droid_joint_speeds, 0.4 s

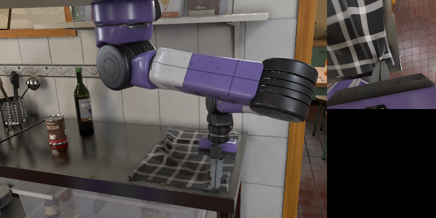R joints 67 89 -120 143 -110 76 -147, 553 -36 899, -9 -3 -100, 71 -71 -5, 2. Torso joints 478. Camera 56 -740 1416, 41 86 -30, 90 -44 -5

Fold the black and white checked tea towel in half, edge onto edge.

[-0.03, 0.01, -0.02, -0.03, -0.03, 0.02, 0.01, 0.84, 0.000]
